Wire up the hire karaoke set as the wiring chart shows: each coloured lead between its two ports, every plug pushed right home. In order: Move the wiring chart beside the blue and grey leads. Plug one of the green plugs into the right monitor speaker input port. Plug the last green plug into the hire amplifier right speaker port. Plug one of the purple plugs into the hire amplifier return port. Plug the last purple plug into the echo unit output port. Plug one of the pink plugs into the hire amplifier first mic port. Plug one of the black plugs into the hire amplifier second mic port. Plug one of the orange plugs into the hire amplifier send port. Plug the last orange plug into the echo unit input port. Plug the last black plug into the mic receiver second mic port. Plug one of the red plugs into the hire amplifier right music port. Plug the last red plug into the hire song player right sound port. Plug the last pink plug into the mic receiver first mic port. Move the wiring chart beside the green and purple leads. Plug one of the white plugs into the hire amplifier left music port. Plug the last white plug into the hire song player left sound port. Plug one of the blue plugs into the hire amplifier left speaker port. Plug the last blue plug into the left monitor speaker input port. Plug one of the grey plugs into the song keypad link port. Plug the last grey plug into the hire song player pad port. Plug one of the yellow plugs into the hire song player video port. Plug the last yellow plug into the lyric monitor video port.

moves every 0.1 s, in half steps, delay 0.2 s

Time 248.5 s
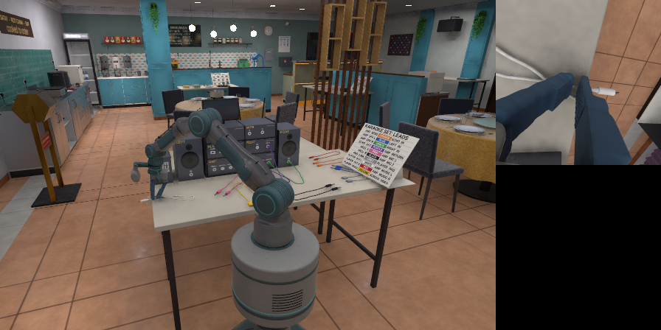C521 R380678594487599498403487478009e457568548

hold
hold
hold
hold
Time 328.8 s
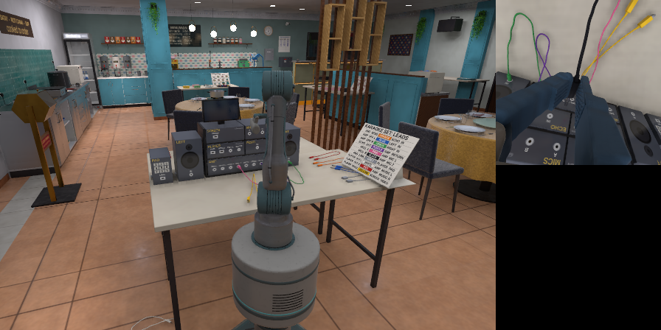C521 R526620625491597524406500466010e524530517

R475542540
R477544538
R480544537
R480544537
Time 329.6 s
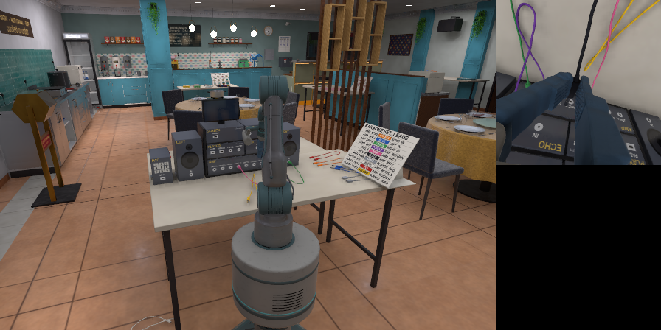C521 R517640642491597524406500466010e523535539

R474550529
R474548529
R474546529
R474548529
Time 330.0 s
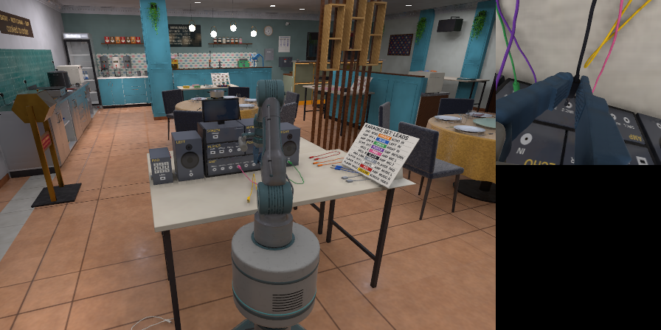C521 R511651649491597524406500466010e521540549

R476548531
R477546534
R476540536
R479528535
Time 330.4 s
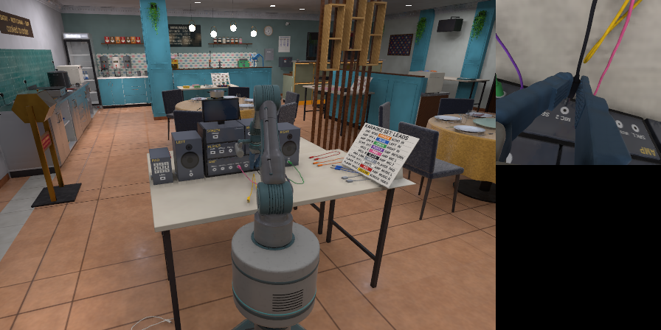C521 R506661655491597524406500466010e519546559

R482516532
R491506518
R496502505
hold
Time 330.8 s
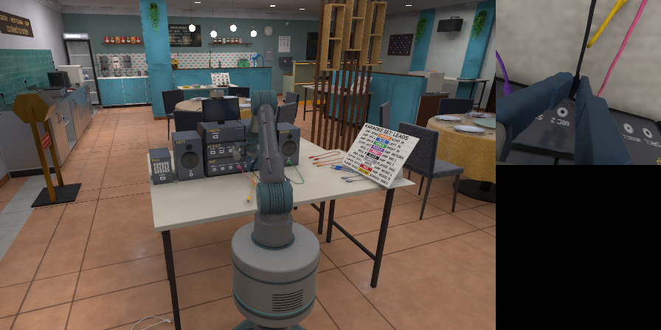C521 R502667663491597524406500466010e516552567

hold
hold
R497498508
R493498514
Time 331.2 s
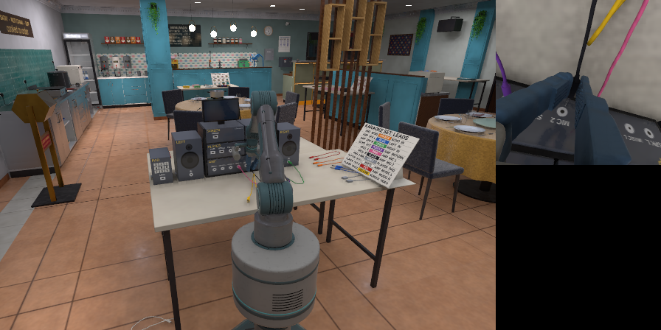C521 R502668663491596525406500466010e516553568

R493498512
hold
hold
hold
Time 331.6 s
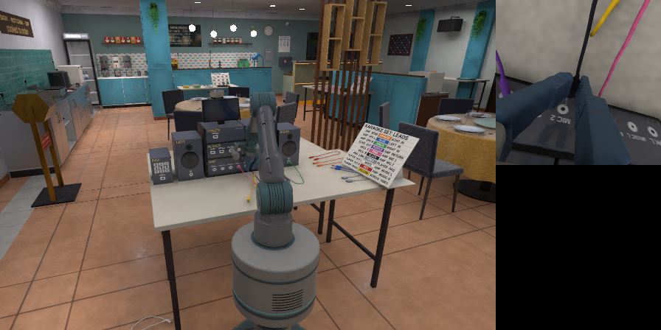C521 R501668666491596525406500466010e515554569

hold
hold
hold
hold
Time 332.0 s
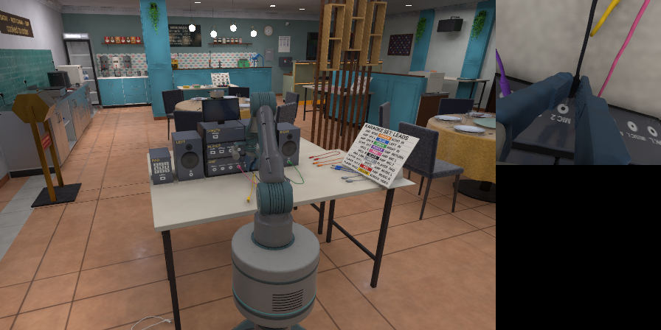C521 R501668666491596525406500466010e515554569

hold
hold
hold
R499498502
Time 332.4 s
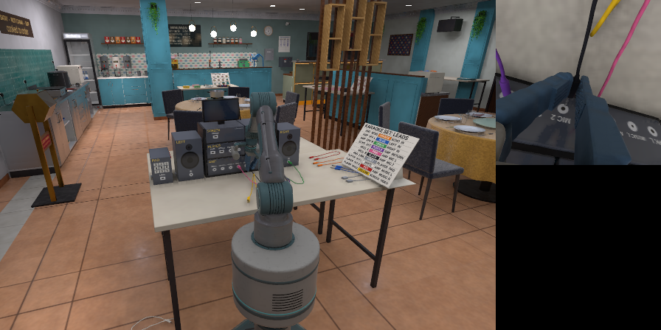C521 R501668666491596525406500466010e515554569

R500498506498500499500
R502500507
R500500506
R498500506
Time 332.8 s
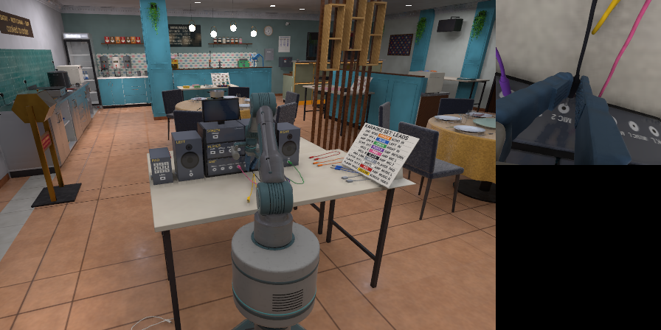C521 R501668667491597524406500466010e515555570

R497498508
R497498508
R497496508
R497496508
